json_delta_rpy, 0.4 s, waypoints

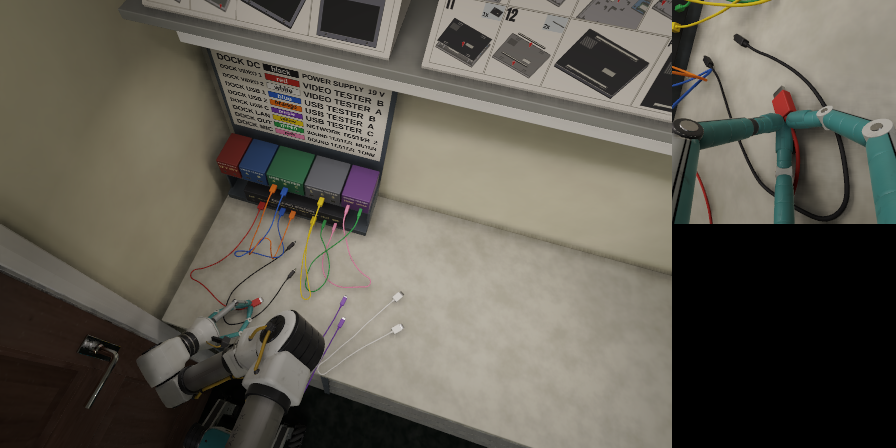R 503 21 16, 75 -25 -62, -58 20 -79, 0, tips 0 -7 199, 9 4 199, -3 2 200. Base. Camera 300 -313 1097, 44 15 -88, 34 -94 1

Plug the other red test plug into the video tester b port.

{"arm": {"position": {"x": -0.5, "y": -0.5, "z": -0.3}, "rotation": {"roll": 0.0, "pitch": 0.0, "yaw": -0.1}, "thumb": {"thumb_x": 0.0, "thumb_y": -2.0, "thumb_z": 0.0}, "index": {"index_x": 0.0, "index_y": 1.0, "index_z": 0.0}, "middle": {"middle_x": -1.0, "middle_y": 0.0, "middle_z": -1.0}}, "base": {"forward": 0.0, "left": -0.1, "turn_left": 0.0}}
